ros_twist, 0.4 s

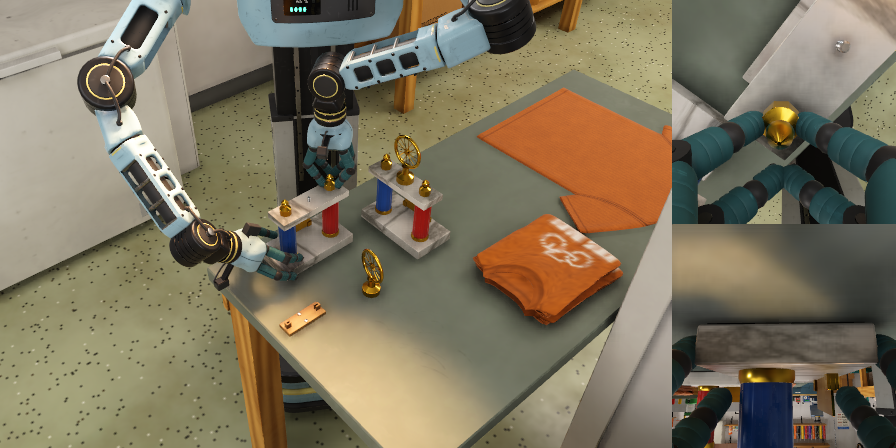R 351 -125 31, -41 67 -62, -85 -53 0, 92, tips 19 -52 131, 19 55 130, -19 42 132, -19 -42 132. L 276 -12 158, 0 0 -100, -32 -95 0, 14, tips 19 13 130, 19 -17 130, -19 -5 130, -19 5 130. Base. Camera 1320 -154 985, -73 11 -67, 15 99 0

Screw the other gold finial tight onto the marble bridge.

right_twist: {linear: {x: 0.000, y: 0.000, z: 0.000}, angular: {x: 0.00, y: 0.00, z: 0.00}}
right_gripper: {position: 0.076}
right_thumb: {thumb_x: 0.000, thumb_y: 0.028, thumb_z: -0.001}
right_index: {index_x: 0.001, index_y: -0.043, index_z: -0.004}
right_middle: {middle_x: 0.000, middle_y: -0.042, middle_z: -0.002}
right_ring: {ring_x: 0.000, ring_y: 0.043, ring_z: -0.002}
left_twist: {linear: {x: 0.008, y: 0.012, z: 0.000}, angular: {x: 0.00, y: 0.00, z: -0.73}}
left_gripper: {position: 0.000}
left_thumb: {thumb_x: 0.000, thumb_y: 0.000, thumb_z: 0.000}
left_index: {index_x: 0.000, index_y: 0.000, index_z: 0.000}
left_middle: {middle_x: 0.000, middle_y: 0.000, middle_z: 0.000}
left_ring: {ring_x: 0.000, ring_y: 0.000, ring_z: 0.000}
cmd_vel: {linear: {x: 0.000, y: 0.000}, angular: {z: 0.000}}
